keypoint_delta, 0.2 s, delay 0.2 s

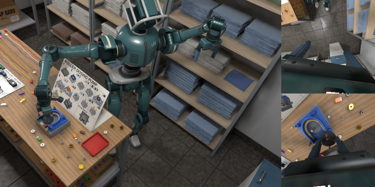R -383 1174 871, -1 100 -1, 48 0 -88, 49. L 459 816 1091, 0 100 0, 92 0 40, 110. Base. Camera 2206, 9 72 69, 99 -12 0

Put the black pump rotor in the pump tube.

R495526564489500482512501524 L500500500 B500500500
